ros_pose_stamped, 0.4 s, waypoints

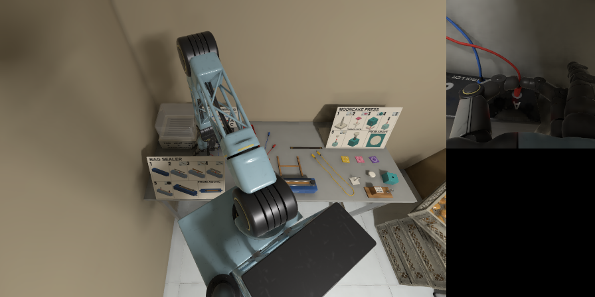R 620 -87 39, 12 -3 -99, 41 91 2, 0, tips 0 -15 157, 30 99 175, 0 8 159, -30 108 171. Base. Head -32 57. Camera 0 166 1094, 46 -28 -84, -52 -85 0
pose: {position: {x: 0.6205, y: -0.0871, z: 0.0385}, orientation: {x: 0.212, y: 0.976, z: -0.003, w: 0.060}}
gripper: {position: 0.0000}
thumb: {thumb_x: 0.0000, thumb_y: -0.0148, thumb_z: 0.1571}
index: {index_x: 0.0303, index_y: 0.0990, index_z: 0.1751}
middle: {middle_x: 0.0000, middle_y: 0.0079, middle_z: 0.1591}
ring: {ring_x: -0.0303, ring_y: 0.1076, ring_z: 0.1706}
base: {forward: 0.0000, left: 0.0000, turn_left: 0.000}
head: {pan: -0.551, tilt: 1.000}

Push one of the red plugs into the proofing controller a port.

pose: {position: {x: 0.6206, y: -0.0871, z: 0.0394}, orientation: {x: 0.211, y: 0.976, z: -0.003, w: 0.060}}
gripper: {position: 0.0133}
thumb: {thumb_x: 0.0000, thumb_y: -0.0210, thumb_z: 0.1583}
index: {index_x: 0.0303, index_y: 0.1225, index_z: 0.1589}
middle: {middle_x: 0.0000, middle_y: 0.0182, middle_z: 0.1603}
ring: {ring_x: -0.0303, ring_y: 0.1218, ring_z: 0.1594}
